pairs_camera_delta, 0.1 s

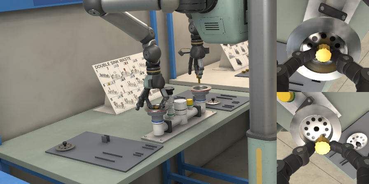R 300 -88 1952, 9 96 25, -16 -24 96, 19, tips 0 -20 144, 23 79 145, 0 17 146, -23 80 145. L 78 63 1701, 9 97 25, 91 2 -41, 19, tips 0 20 145, 23 -79 144, 0 -17 146, -23 -79 145. Base. Camera 641, -9 -96 -25

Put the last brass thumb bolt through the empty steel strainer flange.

R: position x=+2 y=+20 z=-8 rotation rx=-0.8 ry=-8.7 rz=-2.3 grip=-15 thumb thumb_x=+0 thumb_y=+15 thumb_z=-6 index index_x=+0 index_y=+0 index_z=+0 middle middle_x=+0 middle_y=-22 middle_z=-9 ring ring_x=+0 ring_y=+0 ring_z=+0 | L: position x=-1 y=-1 z=+1 rotation rx=+0.1 ry=-0.4 rz=+0.0 grip=-15 thumb thumb_x=+0 thumb_y=-15 thumb_z=-6 index index_x=+0 index_y=+0 index_z=+0 middle middle_x=+0 middle_y=+20 middle_z=-9 ring ring_x=+0 ring_y=+0 ring_z=+0 | base forward=+0 left=+0 turn_left=+0.0
